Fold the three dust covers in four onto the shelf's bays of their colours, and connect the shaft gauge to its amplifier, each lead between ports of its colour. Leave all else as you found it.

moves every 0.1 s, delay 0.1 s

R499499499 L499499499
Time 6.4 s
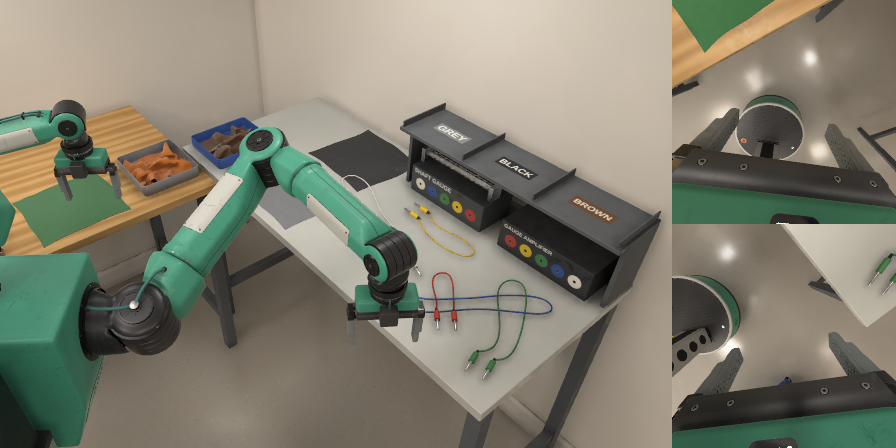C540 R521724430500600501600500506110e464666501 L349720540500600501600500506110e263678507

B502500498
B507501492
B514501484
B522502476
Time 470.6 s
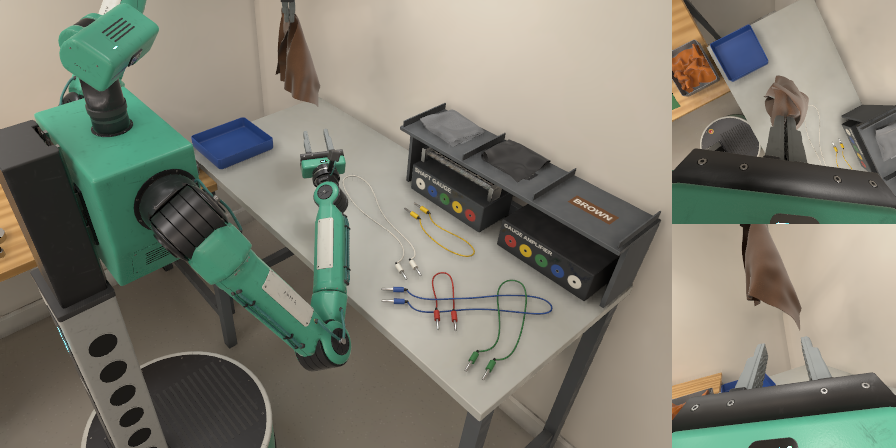C540 R484700588480464591598497520043e488756452 L471635615498593536600500504002e382601616

R496505522514505503500 L500489500503496500500e504491487
R497505520513504503500 L499489499503497500500e503491487
R497504518512504503500 L499489499502497500500e504492487
R497503514509503502500 L500492499502497500500
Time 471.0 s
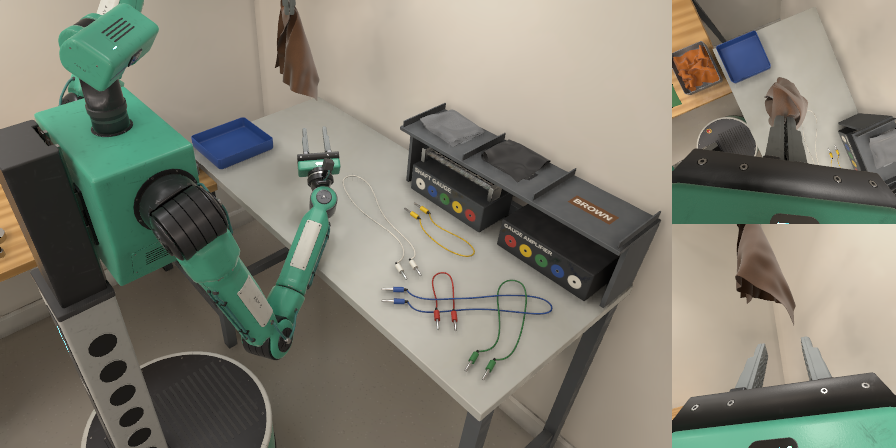C540 R484702597488447584599498513043e456770472 L471631615496592539600500510002e383597611

R498502509506502502500 L500494499
R499500503503501501500 L500497499501499500500
hold
hold
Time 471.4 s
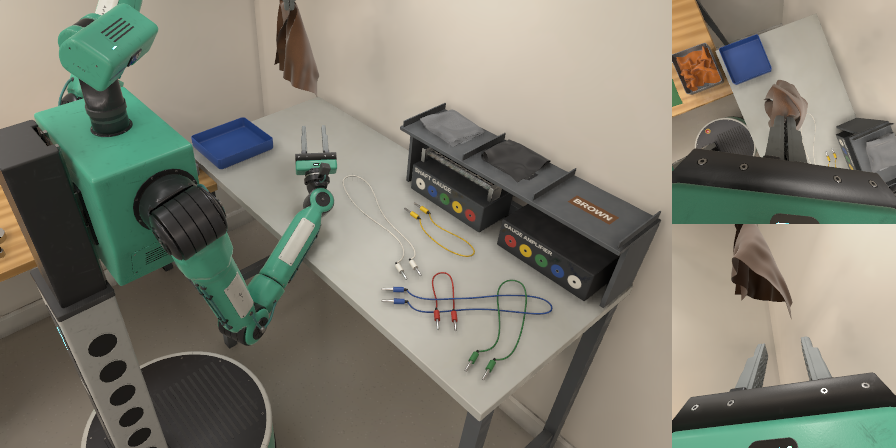C540 R484703602492438578599500510043e443770482 L471629615495591540599500513002e384596608

hold
hold
hold
R500499499
R501499499 L500499498
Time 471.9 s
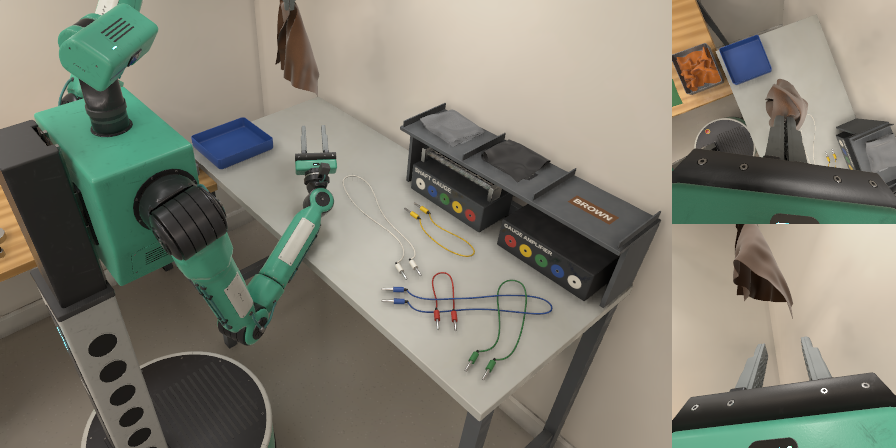C540 R483703602492438578599500510043e443770482 L471629615495591541599500513002e384596608

hold
hold
hold
hold
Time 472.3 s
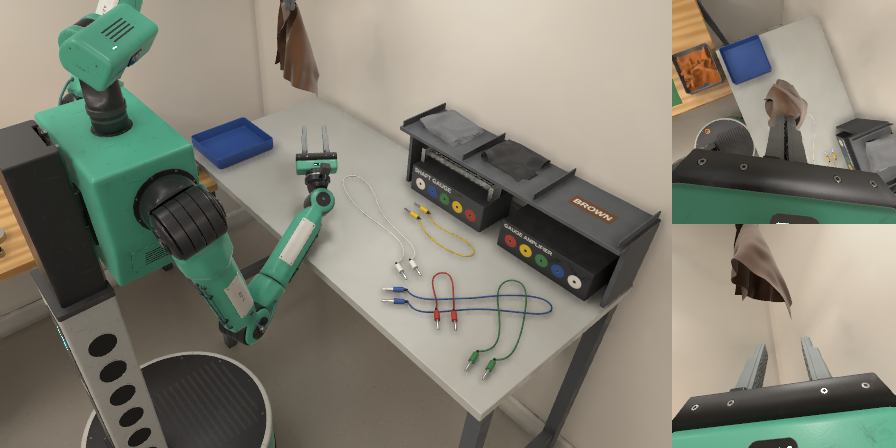C540 R484703602492438578599500510043e444770483 L471629615495591541599500513002e384596608

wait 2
R500495501500500500497
R501491505
R503485511
R504480516500500500497
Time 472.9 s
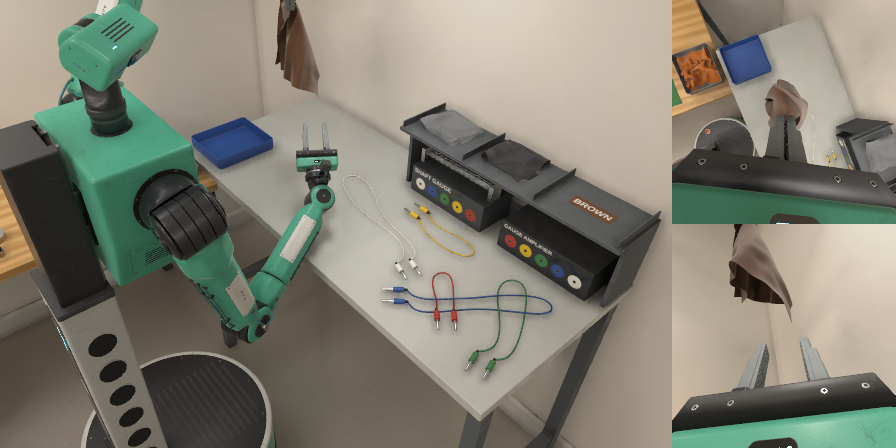C540 R484701604492438578599500510040e445770484 L471629615495591541599500513002e384596608

R504477518e519491518
R503479518
R501481518
R499483518500501500497
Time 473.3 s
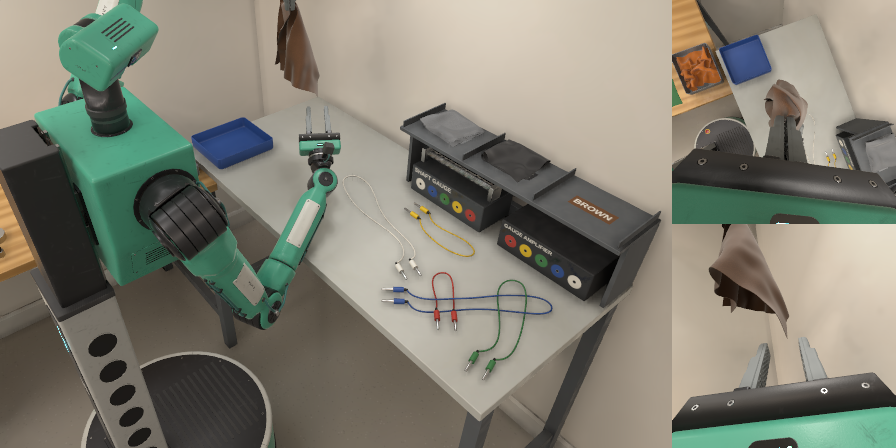C540 R486692611492438578599500510037e451766491 L471629615495591541599500513002e384596608

R498485516
R498486514
R499490511
R499493507
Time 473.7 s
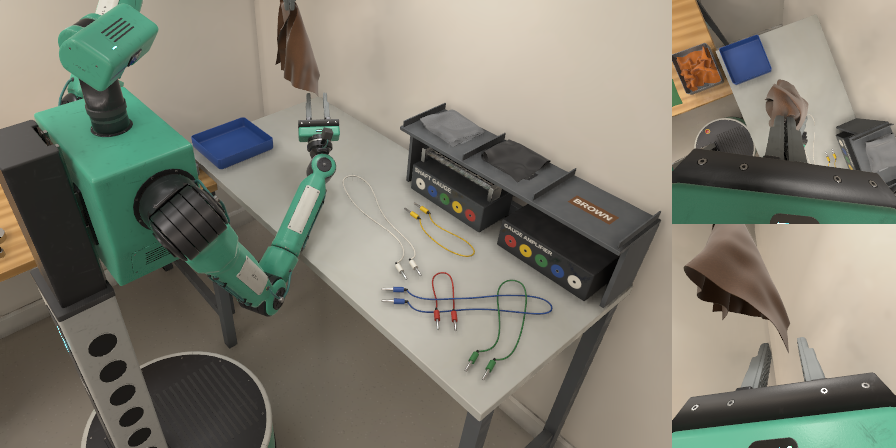C540 R485686619493438578600500509034e454763498 L471629615495591541599500513002e384596608

R499496503
L499499498
hold
hold
hold
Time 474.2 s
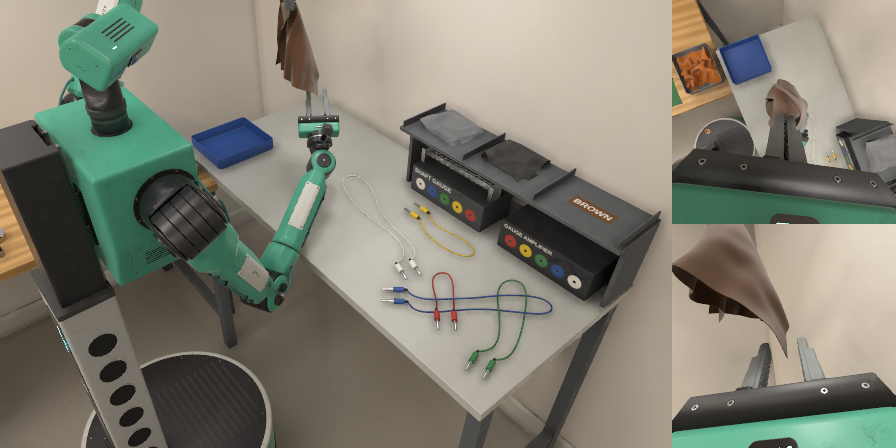C540 R485685620493438578600500509034e454762500 L471629615495591541599500513002e384596608

hold
R499500500500500500494
R499501502500500500484
R499501502
R499499500
hold
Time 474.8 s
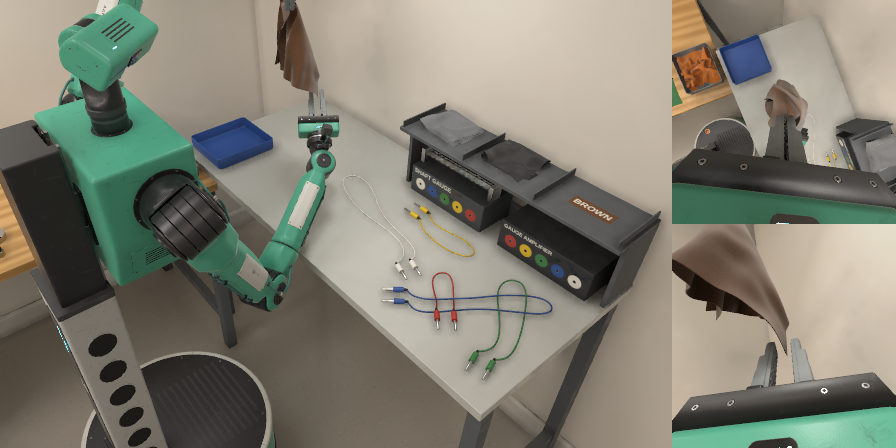C540 R485686621493438578600500509018e454761501 L471629615495591541599500513002e384596608

R499499498500500500491
hold
hold
R500498499500500500492
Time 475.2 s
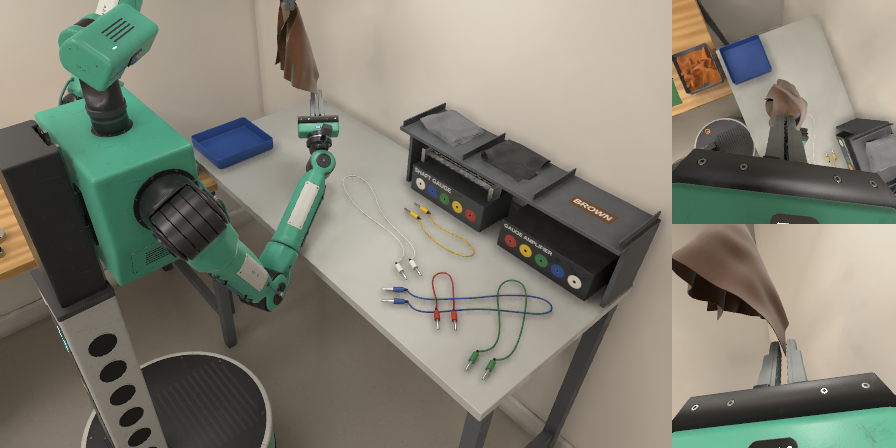C540 R485686621493438578600500509008e454762501 L471629615495591541599500513002e384596608

hold
R499499499
hold
hold
hold
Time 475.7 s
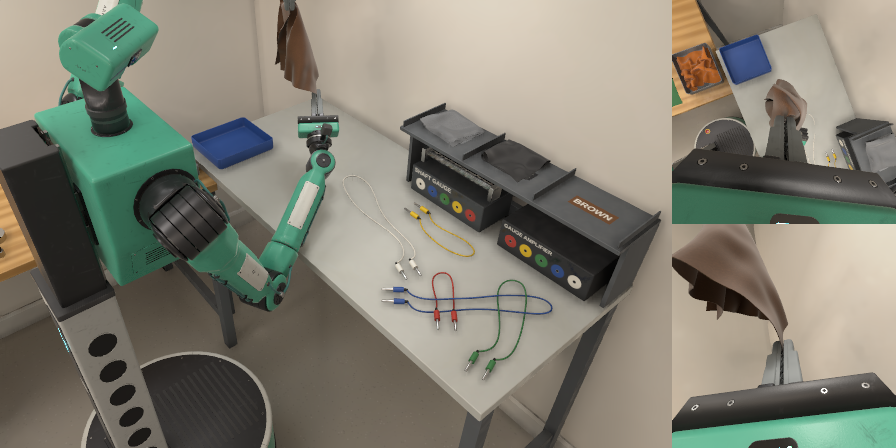C540 R485686621493438578600500509002e454762501 L471629615495591541599500513002e384596608

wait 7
R500496496498499499500 L498499501
R499492492495498499500 L497499504
R499487487491498498500 L495500509
R498484483488497498500 L494501512
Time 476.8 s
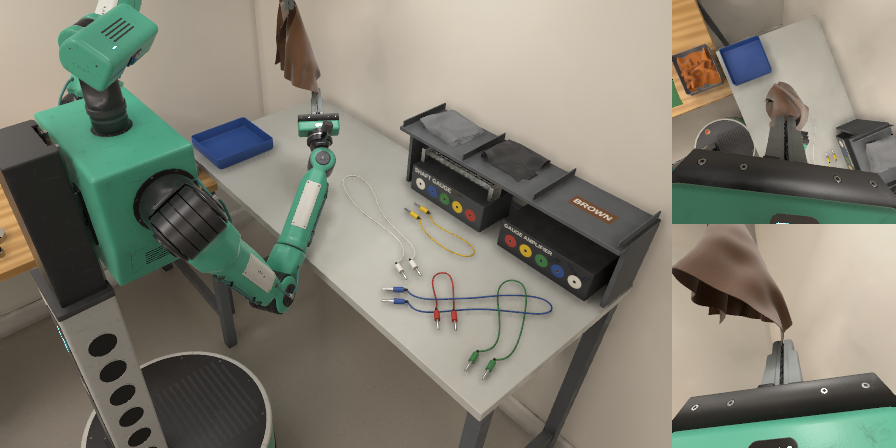C540 R484684619491443581599500511002e460761498 L471629617495591540599500513002e383596608

R499484483489497498500 L494500512
R499486485491497498500 L495500509
R498486487492497498500e587419468 L495500508
R499485485491497498500 L493500510
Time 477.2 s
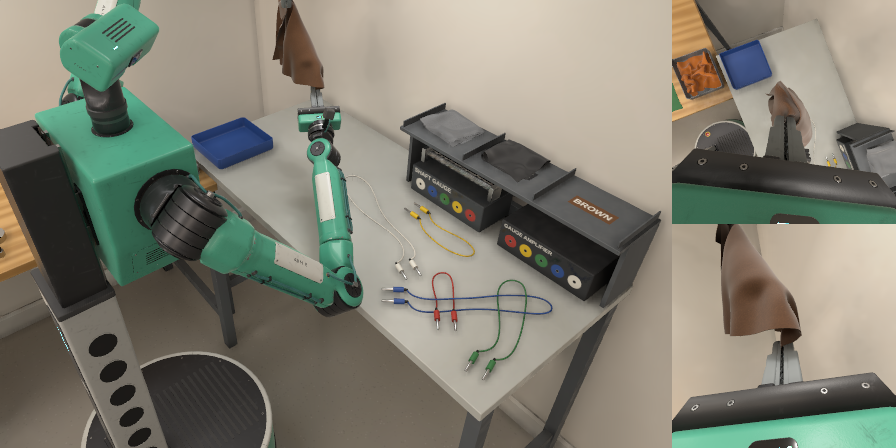C540 R483679613486455588599499515002e499744481 L469629622494591541599500513002e381597611

R498483482488497498500 L492501513
R497483482486496498500 L492502514
R498484483485496497500 L493504514499499500500e497504506
R497486485485494496500 L495507512498500500500e497505506
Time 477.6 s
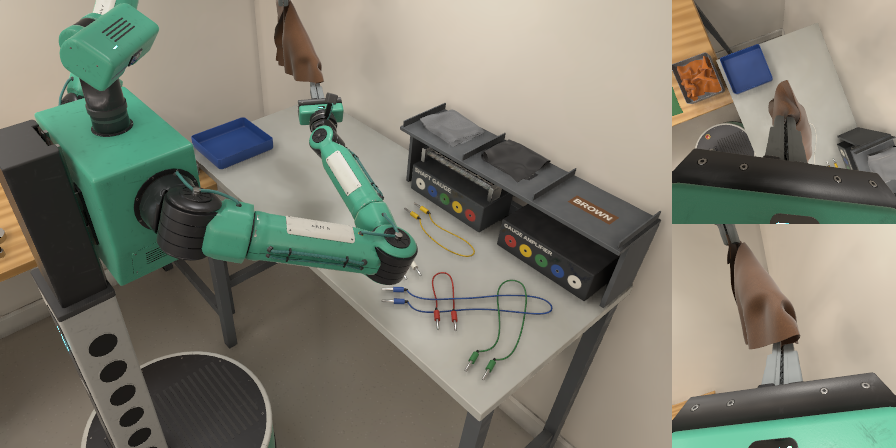C540 R483673606481472594598500520002e526704469 L466630627494591540599500513002e378598614

R498487486486494495500 L496509510497500499500
R498488488486493495500e504431485 L496511509e500504506
R498489489486493496500e499434488 L496511509498500499500e499507509
R498489488485493496500 L496511509497500500500
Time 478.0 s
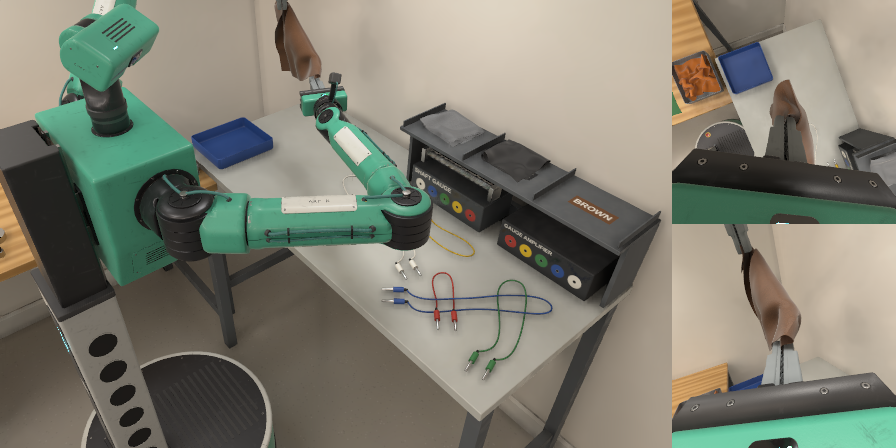C540 R482669601471494596596498529002e531674461 L465635632495593537599500513002e376600617

R498490488485494495500 L496512510497500500500
R497490488486494495500 L497512509497500499500
R497490487486493495500 L497511508497500499500
R498491487486493495500e493476495 L497511508
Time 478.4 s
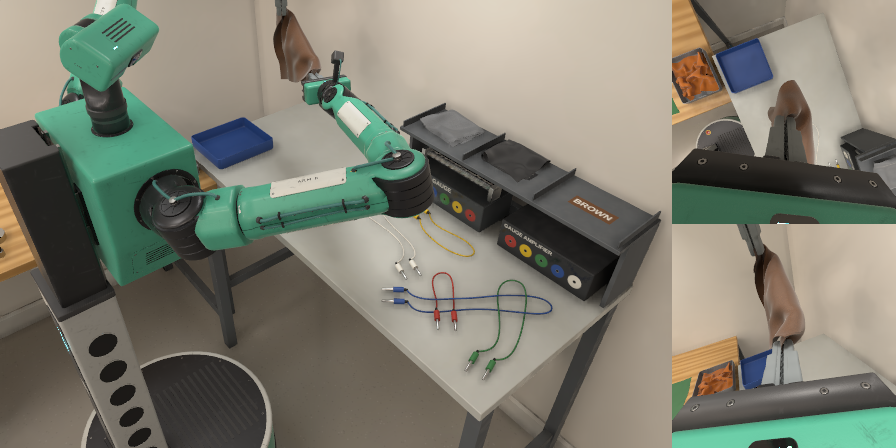C540 R482666596463516592593499537002e528650456 L464640636496594533599500513002e374603621

R498492488486493495500e495485498 L498512506498500500500
R500493490487494494500e496488501 L500514504497500500500
R500493491487494493500e495486504 L502515502497500500500
R500493492487494492500e495485506 L502516500497501499500
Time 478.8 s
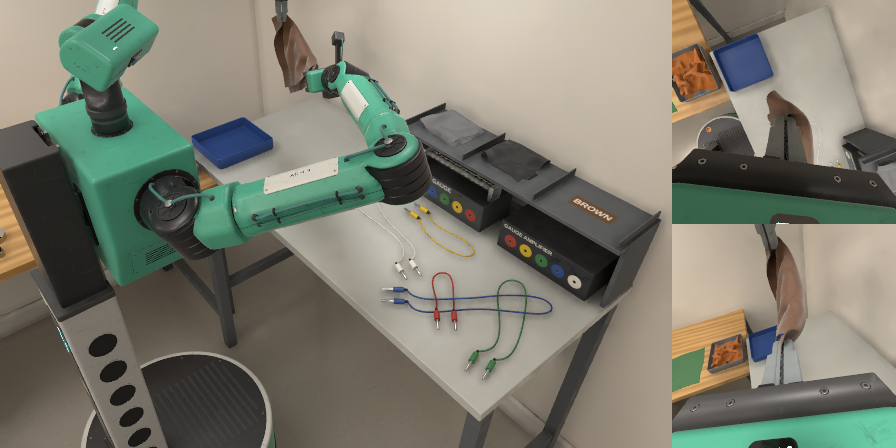C540 R483663591458537583589499545002e525641454 L464646639496595530599500513002e374606625

R499494492487494492500e494484508 L502517499
R499494492488493492500e493483510 L503516499498501499500
R500494491488493492500 L503516499497501500500
R501494491487494492500 L504517498497501500500
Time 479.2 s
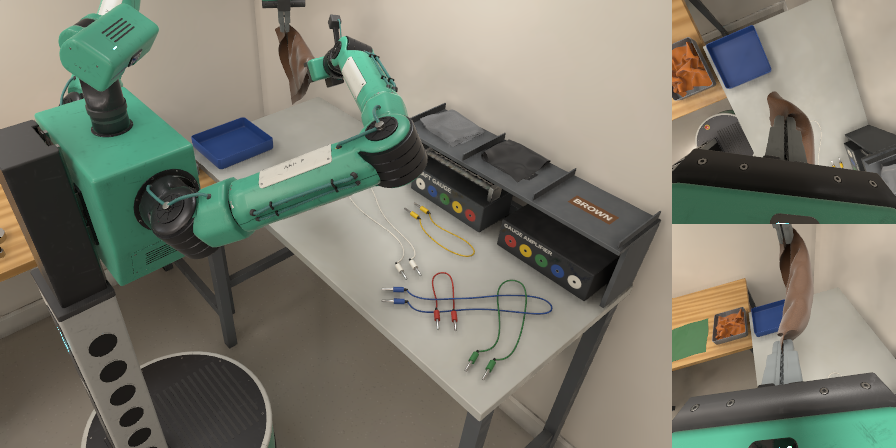C540 R483661588457556571584498554002e522633456 L466653639497596526599500511002e374609627

R501494491487494492500 L504517498497500500500
R500494492488494492500 L503516498497500499500
R500494492488494492500 L503517498497501499500e505507504
R500494492487494492500 L504518496498502499500
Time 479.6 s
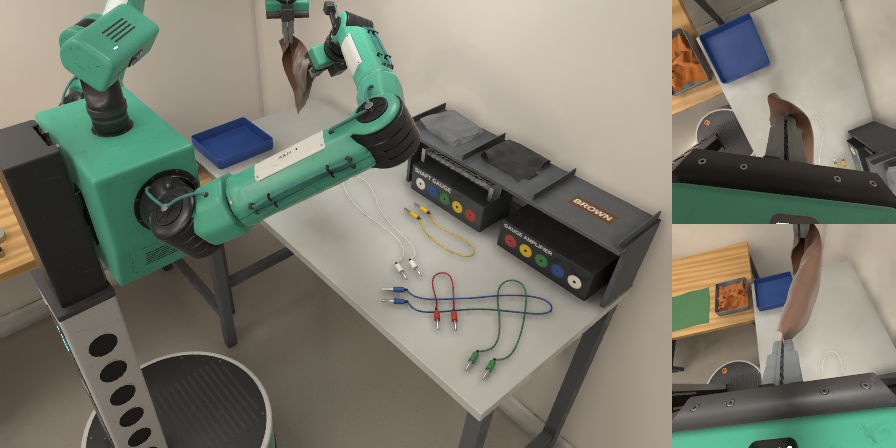C540 R484659584459573555579499561002e519626460 L468661638497598522599500511002e376612630

R500494493488495491500e487480518 L506520493498502500500
R500495494488496490500 L507522491498502500500
R500495495488496489500 L508523489498502500500
R500495495488496489500 L509523487498502499500
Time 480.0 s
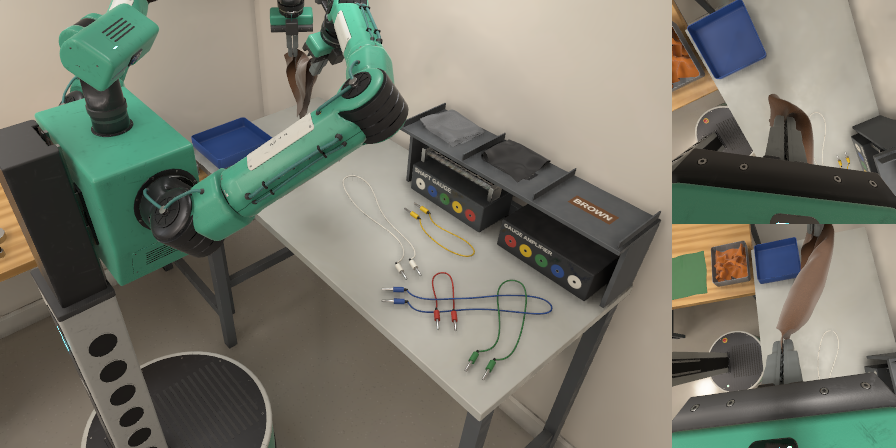C540 R485657582467586538575500566002e514618467 L471670635498598519600500507002e378615631

R500494495489496490500 L509524487497502499500
R500494495489497490500e483484520 L508524487497502500500
R500494496489497490500e483484520 L508522488498502500500e513508500
R500494496490497491500e485487518 L507519489498502500500
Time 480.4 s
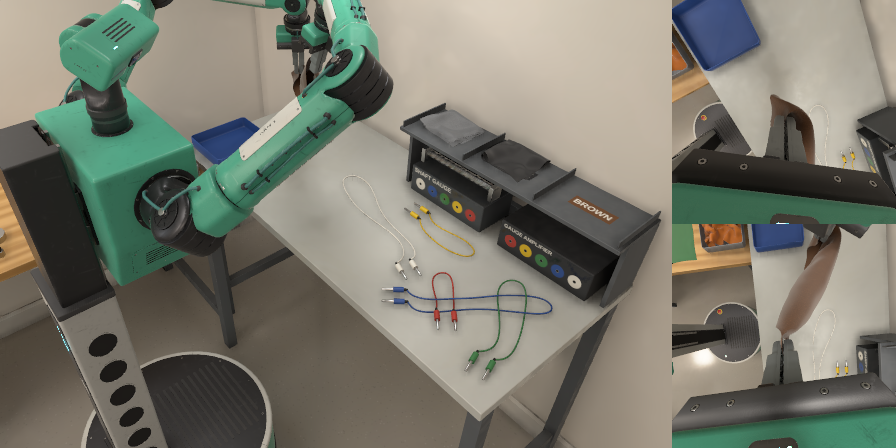C540 R486655580479595522572500569002e507612474 L475680631499599515600501504002e382619633

R500496496493498493500 L505514491
R500498497496499496500 L502509494
R499499498498499498500 L501503497
hold
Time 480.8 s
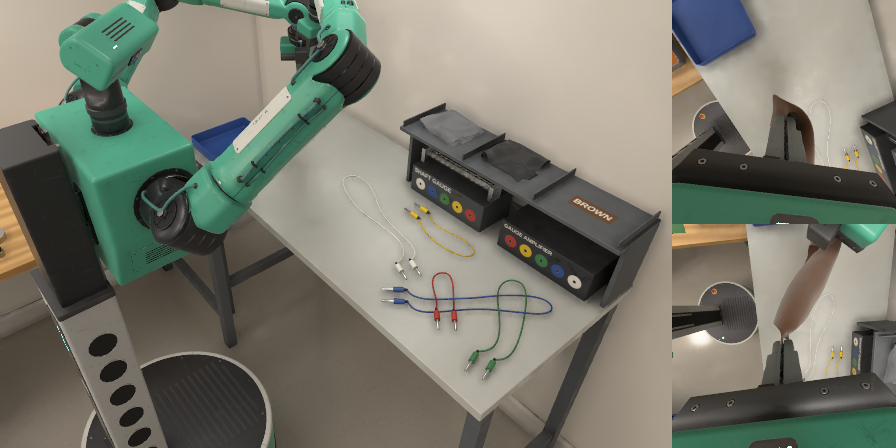C540 R486654579487598512570500571002e502607479 L477686628499599514600501503002e385621633

hold
hold
hold
hold
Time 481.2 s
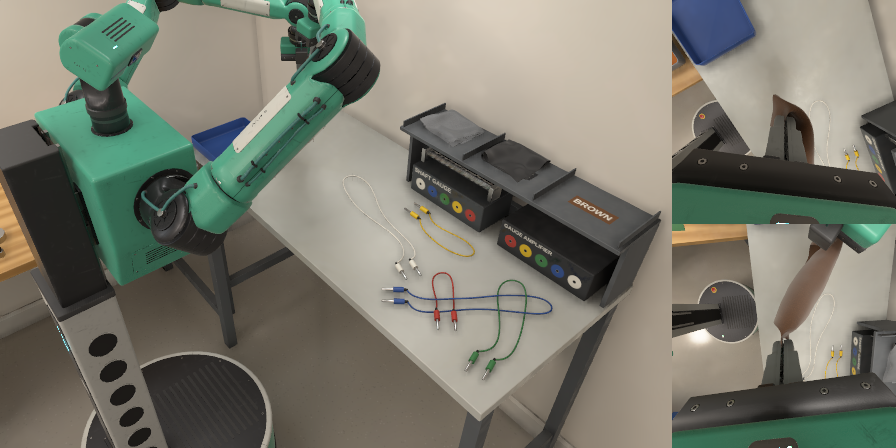C540 R486654579488598512570500571002e502607479 L477686628499599514600500503002e386621633

hold
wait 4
L499499499500500500510
L499499499500500500506
L499499499500500500512
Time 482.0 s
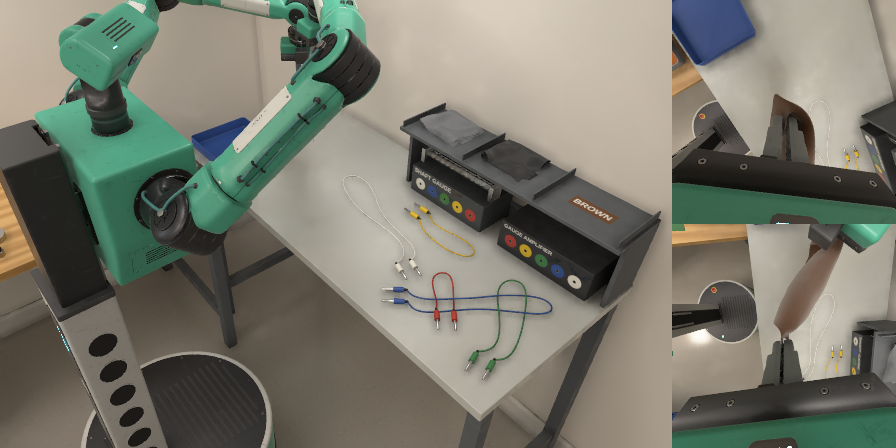C540 R486654579488598512570500571002e502607479 L477686628499599514600501503012e386621633

hold
hold
hold
L499499499500501499513
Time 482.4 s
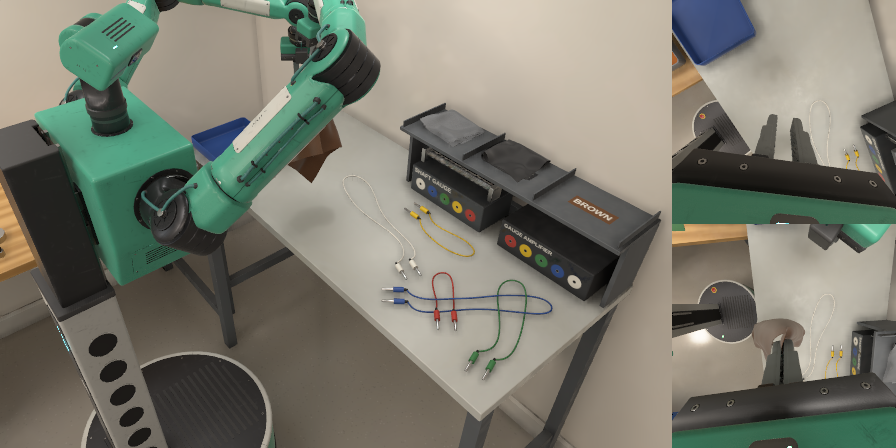C540 R486654579488598512570500571002e502607479 L477686628499599514600501503018e386621633

L499498500
L497496502500503500507
L495493506500507500500
L492491510500511500500
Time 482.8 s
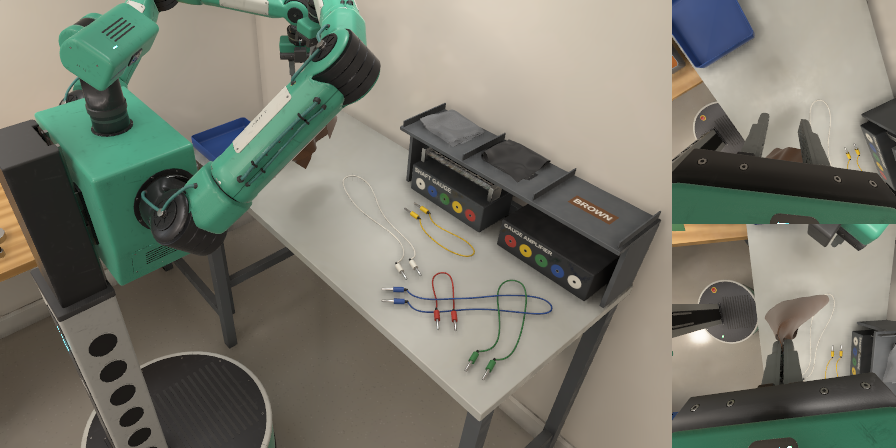C540 R486654579488598512570500571002e502607479 L477685629500599514600500499038e385621633

L490489514500515500500
R499499499500501500500 L489489515500517500504
R499499499500502500500 L488491513501517499500e485503507
R499499500500504500500 L489494508502517498500e484502506
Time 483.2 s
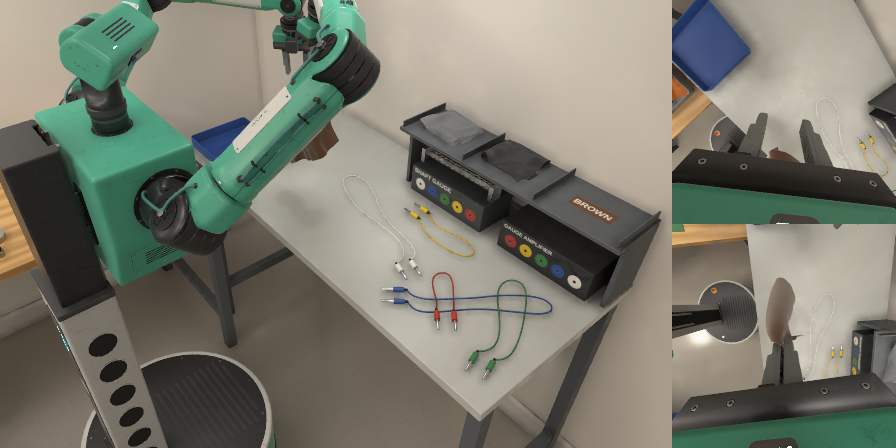C540 R486654579488598512571500571002e502607479 L473681635503599514597500477042e379623636

R499499500500506500500 L490497504503517497500e484504506
R499499500500507500500 L490500502503517497500e484506507
R499499501500508500500 L490501501503517497500
R499498501500508500500 L490501500503517496500
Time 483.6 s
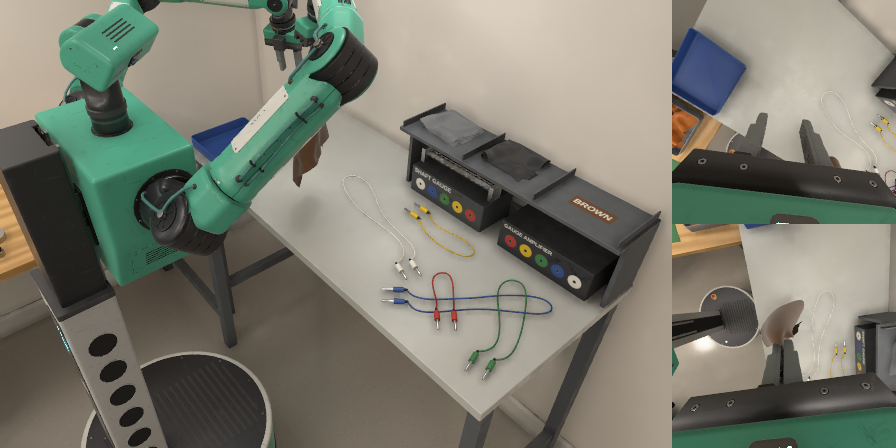C540 R486654580489598513577500564002e501606479 L468681637511598516589498454042e371624639

R499498501500508500500 L490502500503516496500
R499498501500508500500 L490502500503516497500
R499499501500508500500 L491502500503517497500
R499499501500508500500 L491502500503517496500e482508506
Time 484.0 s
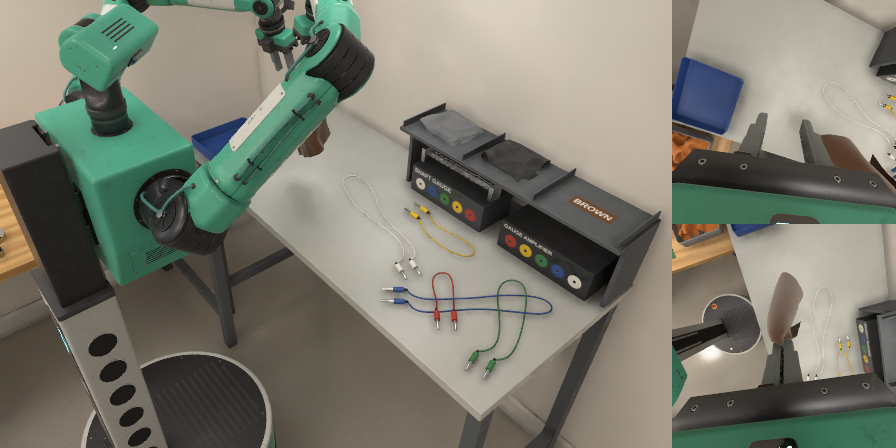C540 R486653581490598514584500555002e500605480 L464682637520597517575496434042e363627642

R499499501500508500500 L491502500503517496500
R498499501500508500500e494495502 L490501499503517496500
R499499500500508500500 L490501499503517497500
R499498500500508500500 L490501499503517497500
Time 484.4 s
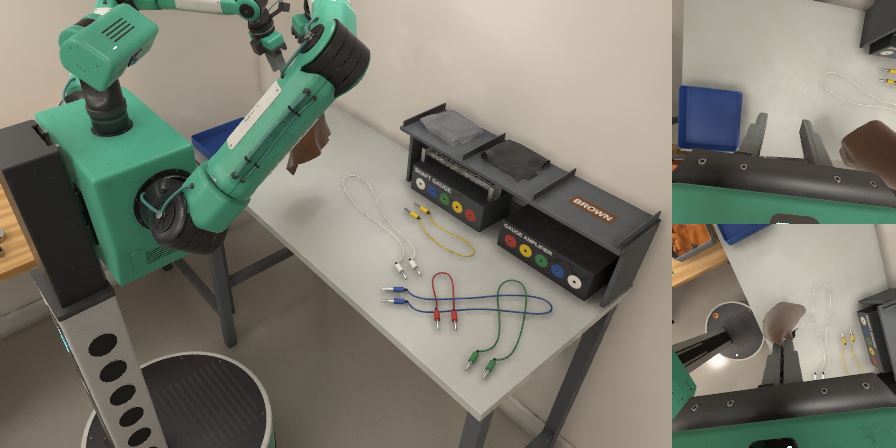C540 R486653582492598515590500544002e498603480 L461683638529595515555496417042e354631645

R499498501500508500500 L490501499503516496500
R499499501500508500500 L491502499503516496500
R499499500500508500500 L491502499503517496500
R500499500500509500500e503503503 L491502498503517496500e483511503
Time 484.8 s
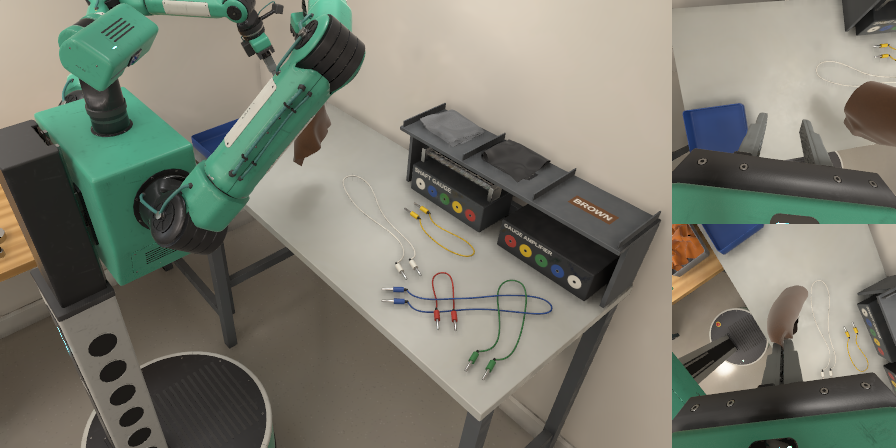C540 R485653583494599516594500533002e496601480 L457684638537592511533498406042e346637647

R500498500500510500500 L491503496502515494500
R499499501500511500500 L492504493501514492500
R498499502500512500500 L493506491500513490500
R498498502500513500500 L493507490499512488500
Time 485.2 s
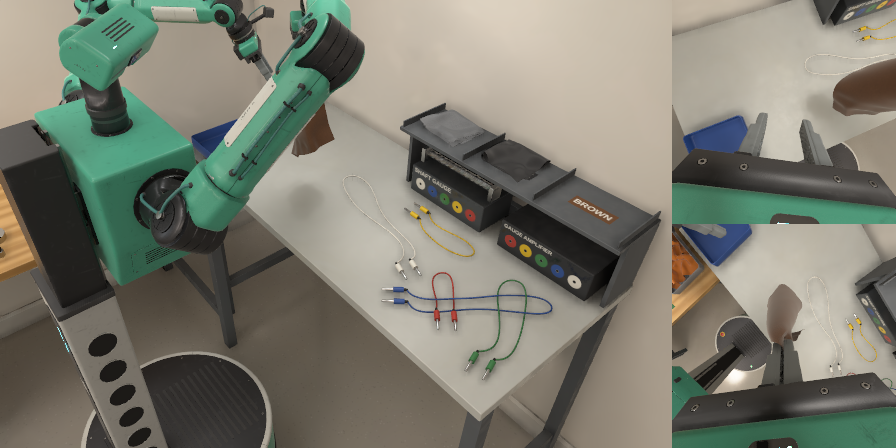C540 R485653584497599517598500519002e496601481 L453686637547588504511499401042e337643648

R500498501500513500500 L494508489498512487500
R500498501500513500500 L494507488498512487500
R500498501500514500500 L494507488498512487500
R499498501500514500500e500502506 L494507488498512487500
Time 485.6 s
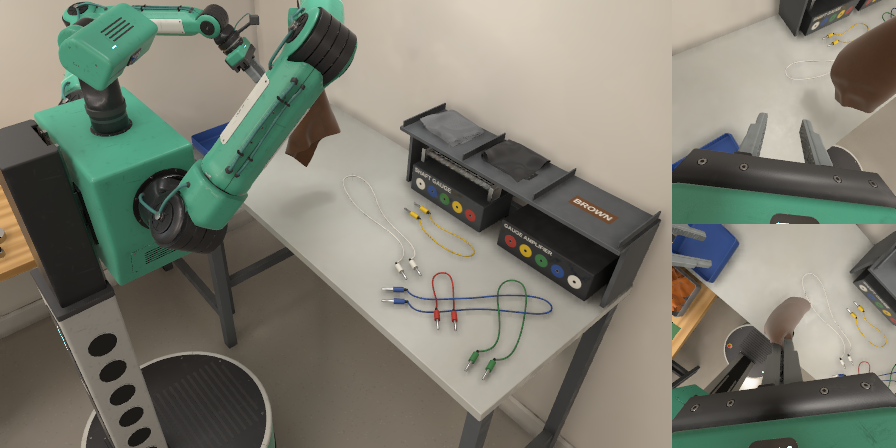C540 R485653585500599517600500500002e493599482 L451690633563578493493496400042e326652649

R499498501500513500500 L493508488498512487500
R500499502500513500500 L493508488498512488500
R499499502500513500500 L493507488498512488500
R498498501500514500500 L493506487498512487500
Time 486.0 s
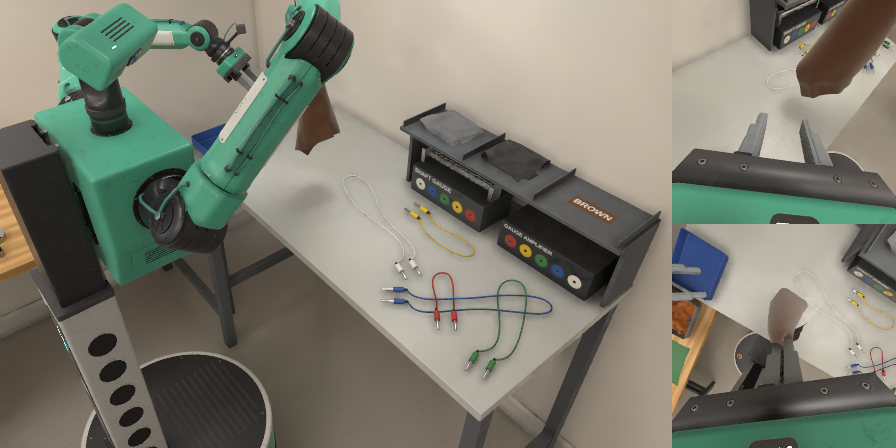C540 R485652587504599517598500480002e492599484 L448693628573565479475497403042e316661647

R498498501500514500500 L495507486498510486500
R499498501500515500500e500503507 L497507485496509486500
R500499501500516500500 L501507484494507485500
R500499502500516500500 L504507483493505484500
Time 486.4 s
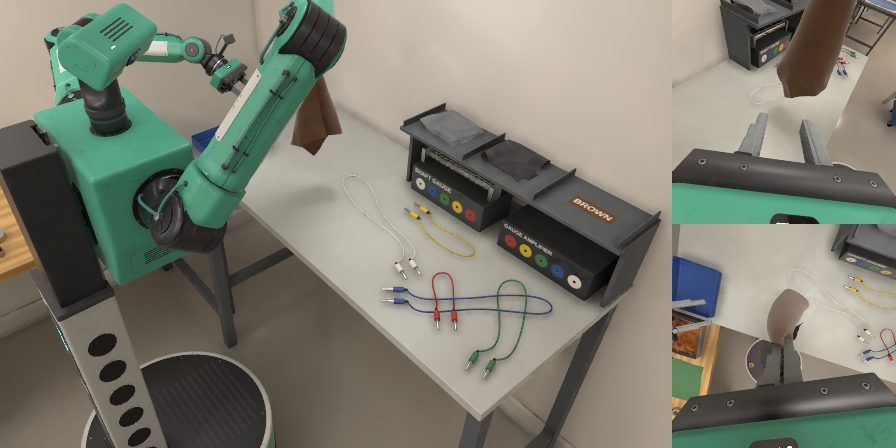C540 R484652588507598516591500459002e489597485 L446697623581548465461499408042e310668645

R499498502500516500500 L504507483493504484500
R498498501500516500500 L502506483493504485500
R498498500500514500500e499502508 L502505486494503487500
R499498500500512500500e504506508 L503504487495503489500
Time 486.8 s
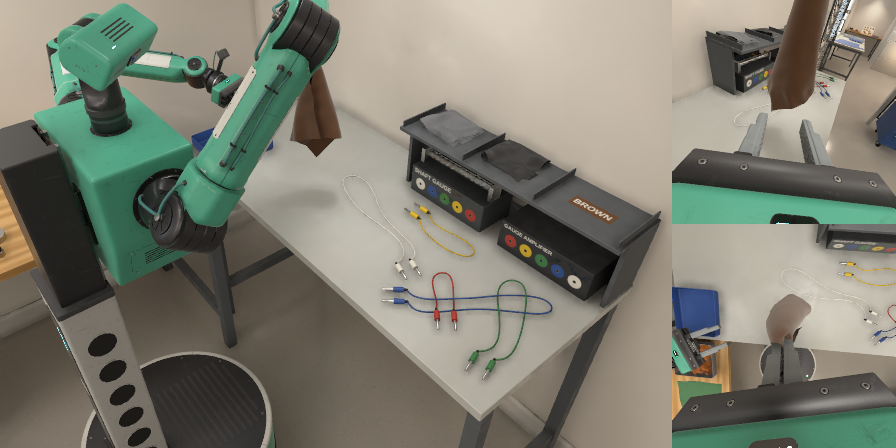C540 R484652589511598514579500439002e486596488 L448700617586526457455499411042e308675645

R500499500500510501500 L504503489496503491500
R500499500500507501500 L503502491497502493500
R499499500500504500500 L500501495
L498500497499500498500
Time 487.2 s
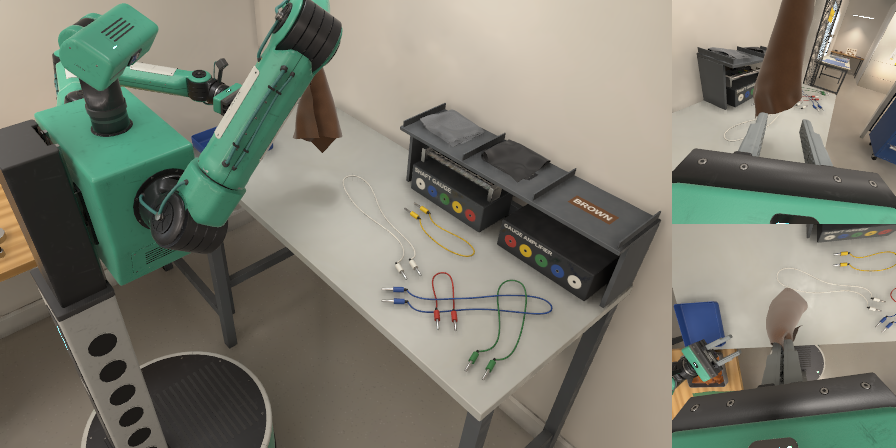C540 R484651590512599512571500430002e487597490 L449702613587513453452500412042e309683645

L499498498500500499500
hold
hold
R500499498500501500500
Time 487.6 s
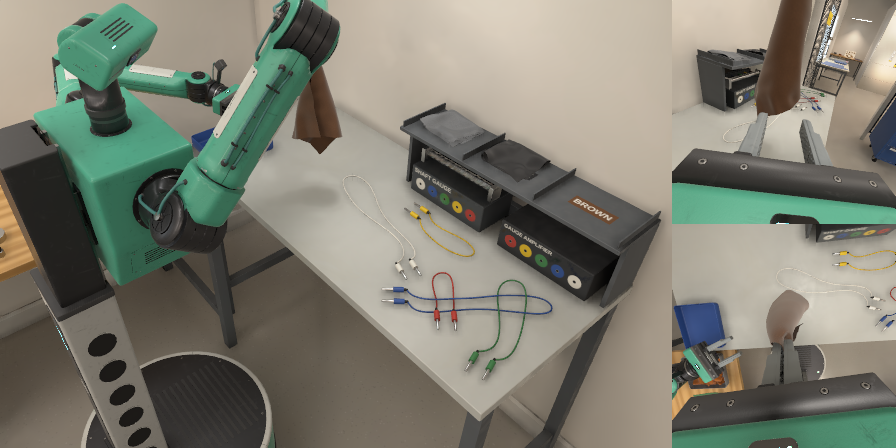C540 R483651590512598512571500429002e486597490 L449702613587512453452500412042e309685644

hold
L500499498
hold
hold
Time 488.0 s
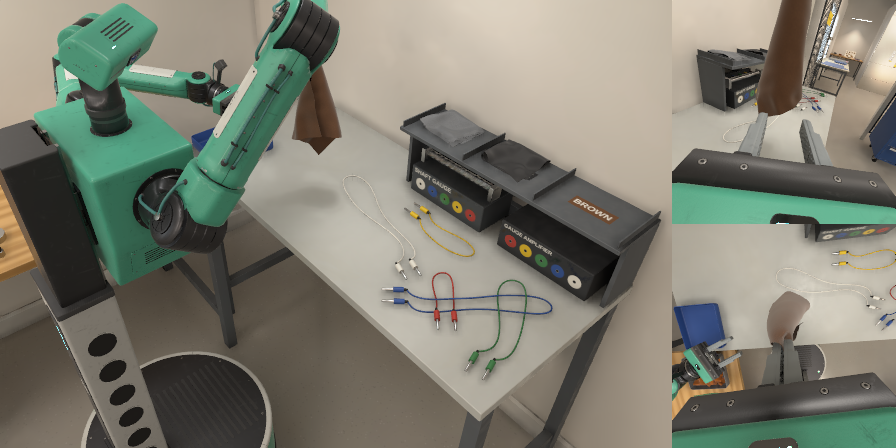C540 R483651590512599512570500429002e486597490 L449702613587512453452500412042e309685644

hold
hold
hold
hold
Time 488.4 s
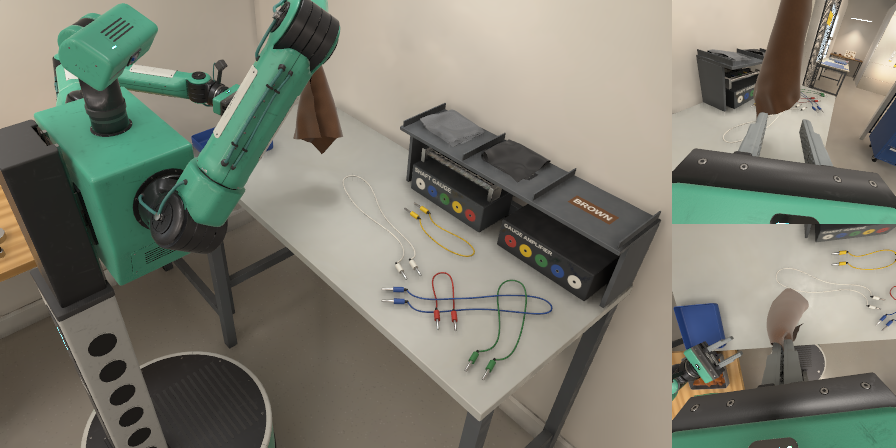C540 R483651590512599512570500429002e486597490 L449702613587512453452500412042e309685644

hold
hold
hold
hold
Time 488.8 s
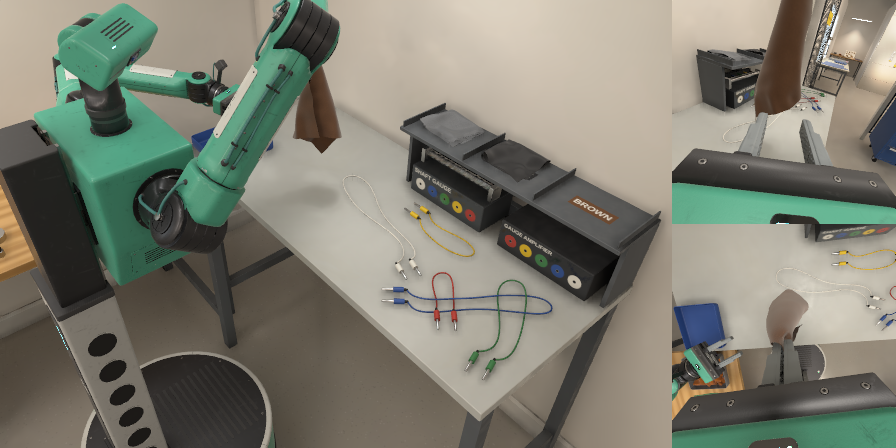C540 R483651590512599512570500429002e486597490 L449702613587512453452500412042e309685644

hold
hold
hold
hold
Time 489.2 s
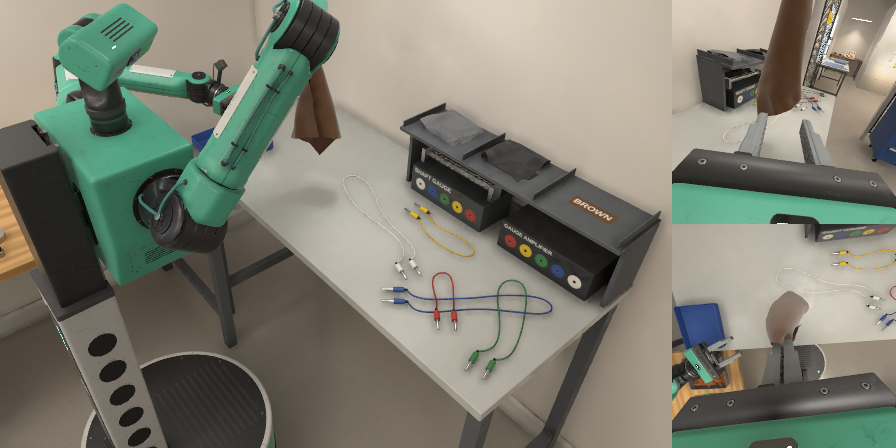C540 R483651590512599512570500429002e486597490 L449702613587512453452500412042e309685644

R500499499500502500500 L500499499501499501500
R501499500500505501500 L501500499501498503500e501499501
R502499502500509501500 L502502499502497505500
R503500504499513502500 L502503500503495508500
R502500506499516502500e499505515 L503502501504494509500
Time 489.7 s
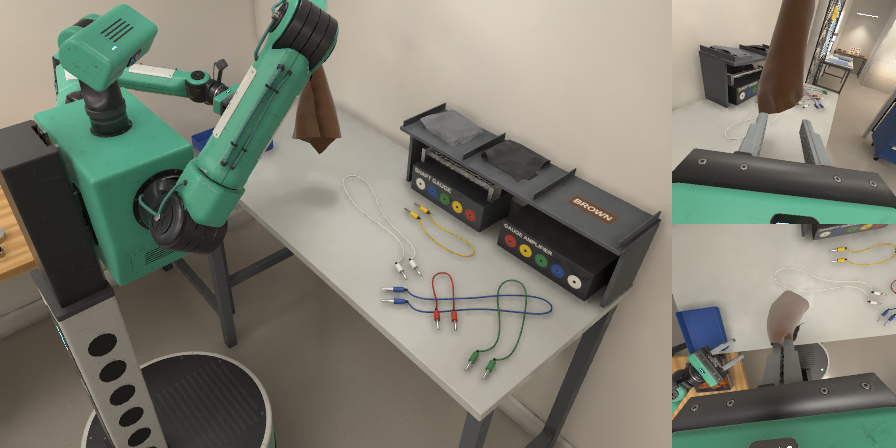C540 R484651591512599511565500424002e485597491 L449703613588517455455499411042e309684645

R502500506499516502500e503508516 L502503501504494509500e505487503
R503500505499516502500 L502503500504494509500
R503500505499517502500 L502503500504494510500
R502499505499516502500e499508516 L503502501504494510500
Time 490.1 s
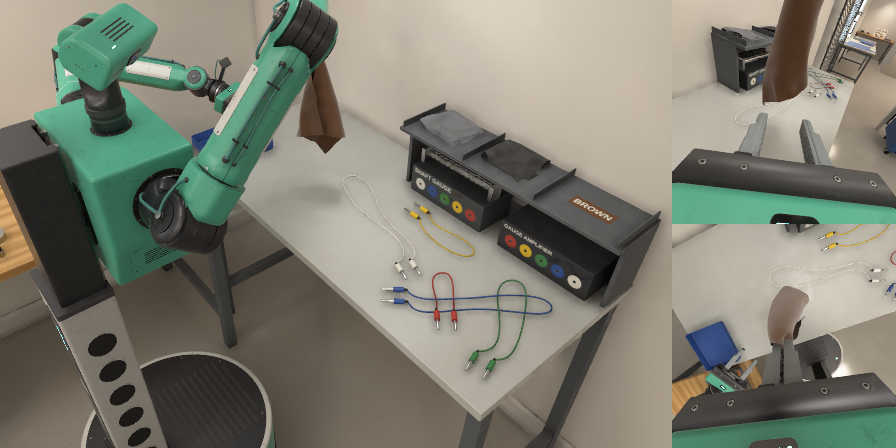C540 R485652594511599507545501411002e485599497 L451704614588530464463499407042e310678646

R502499505499516502500e503512516 L503503501504494510500
R503501506499517503500 L503503501504493508500
R504500506499517503500 L503502500503493507500
R503500506500516503500 L503501499502492505500
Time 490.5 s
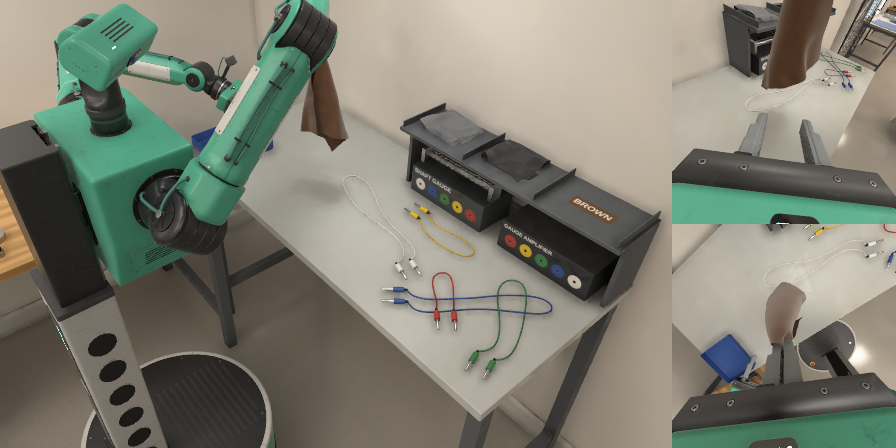C540 R486652598509600503523501403002e485603502 L452706615586543474471500404042e314673647

R502500506500516503500 L504500498501491502500
R502500505500516503500e505512513 L505500497500491501500
R503500505500516503500 L505499497500491500500
R504500506501516503500 L506499497500492500500
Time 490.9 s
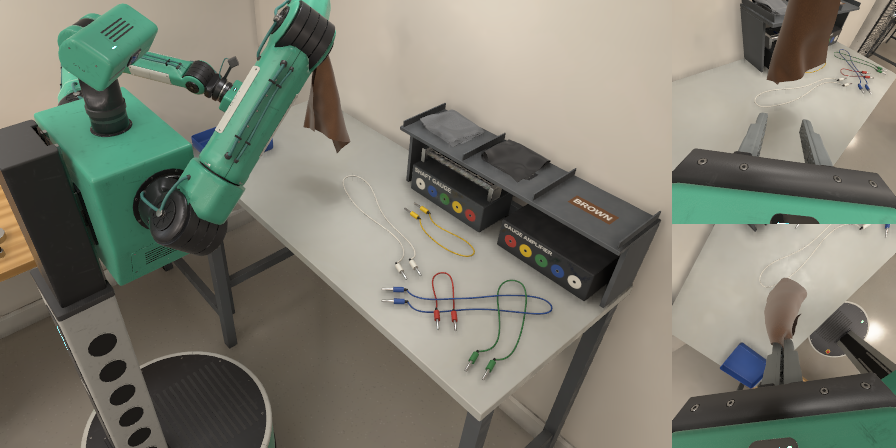C540 R487652601505600500499501400002e485605507 L453706615587547485483500402042e317672648

R503500506501517503500 L505499496500492500500
R502500506501516503500 L504499497501491500500e513501504
R502500506500516503500 L504499497501491500500
R503499505500516503500e504513512 L505498497500491499500
